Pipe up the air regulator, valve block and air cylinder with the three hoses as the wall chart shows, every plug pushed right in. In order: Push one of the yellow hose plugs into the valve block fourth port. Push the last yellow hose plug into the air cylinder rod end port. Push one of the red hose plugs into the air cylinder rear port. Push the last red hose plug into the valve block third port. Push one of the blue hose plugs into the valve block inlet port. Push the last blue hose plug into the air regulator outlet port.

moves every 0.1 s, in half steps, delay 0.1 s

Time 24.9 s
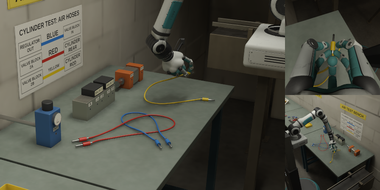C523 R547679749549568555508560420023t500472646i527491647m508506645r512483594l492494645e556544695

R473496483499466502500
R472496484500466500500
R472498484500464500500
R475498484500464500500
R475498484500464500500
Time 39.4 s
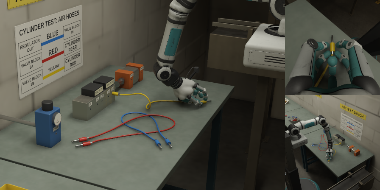C523 R568708740570565530475561425024t500472646i527491647m507509647r512483593l490496646e553571704

Rm488485487l518507487
Rm487487489l516509489
Rm487489489l515510489
hold
Rl514510489
hold
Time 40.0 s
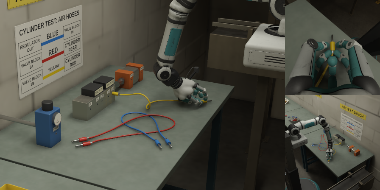C523 R568708740570565530475561425024t500472646i527491647m508506646r512483593l493495645e553571704

hold
R503498499
R503494499
R502486501
R502478501
R502468501
R503460499
R503472499
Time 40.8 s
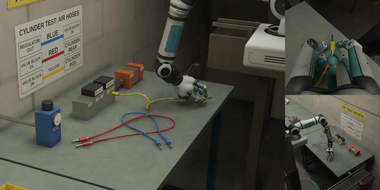C523 R568702741570565530475561425024t500472646i527491647m508506646r512483593l493495645e554564704

R503490499501500498500
hold
hold
R496484503500492500500
R490468506499486502500
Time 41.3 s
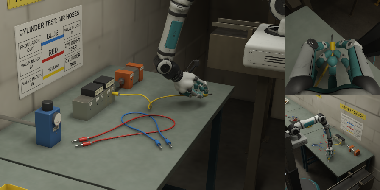C523 R568700741570564531476562425024t500472646i527491647m508506646r512483593l493495645e554562703

R486460508498478503500
R485458510498470503500
R483458509499466502500
R482460511499464502500
R481466513499464502500
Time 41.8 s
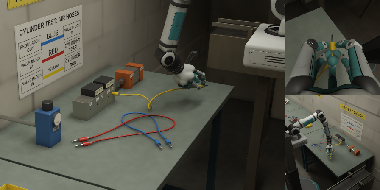C523 R564690743560566545493560421024t500472646i527491647m508506646r512483593l493495645e555552699

R480470514499466502500
R480476514499466502500
R478480515499464502500
R477484517499464502500
R477486517500466500500
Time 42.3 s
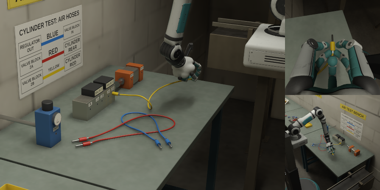C523 R556682748538568563522559422024t500472646i527491647m508506646r512483593l493495645e558541696

R479490518502466501500
R477494517502464501500
R479496518500464500500
R479496518500466500500
R479496518502466501500
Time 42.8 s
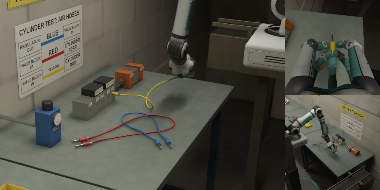C523 R548680753516568572546559434024t500472646i527491647m508507646r512483593l493495645e560539697

R477498517502464501500
R477500517502464501500
R479500518502466501500
R478500519502466501500
R479502518502464501500
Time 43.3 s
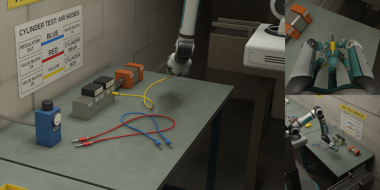C523 R540680758491567574565560454024t500472646i527491647m508507646r512483593l493495645e563539702

R479504518501464503500
R479504518501464503500
R478506519502464501500
R478508519502464501500
R478510519501464503500
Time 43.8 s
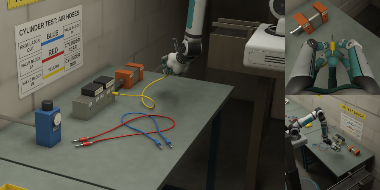C523 R533682763466566568577561479024t500472646i527491647m508507646r512483593l493495645e568541711

R478512519501466503500
R478516519502466501500
R476518519502464501500
R476520519499464502500
R476524519499464502500
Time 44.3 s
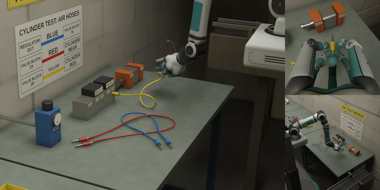C523 R525687768445565553579561506024t500472646i527491647m508507646r512483593l493495645e573547720

R475528520501464503500
R475528520501466503500
R476526519500470500500
R478526515500474500500
R482522511500484500500
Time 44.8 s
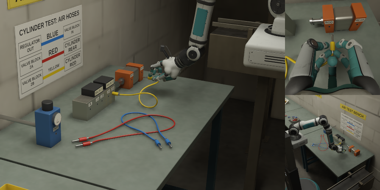C523 R517695773431564534573562530024t500472646i527491647m508507646r512483593l493495645e578558728

R486516508
R492508502
R498502499
hold
hold
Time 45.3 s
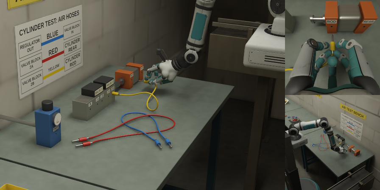C523 R514698774430564531571562533024t500472646i527491647m508507646r512483593l493495645e577561729

hold
hold
R501496498499498502500
R499496497
R501498498500500500500
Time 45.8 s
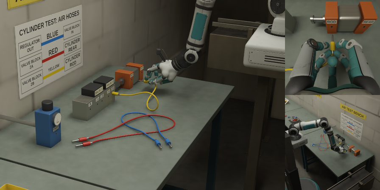C523 R514698774429564530571562534024t500472646i527491647m508507646r512483593l493495645e577561729

hold
hold
R490500501501502503500
R476502505503504504500
R471500507
R473500508501502503500
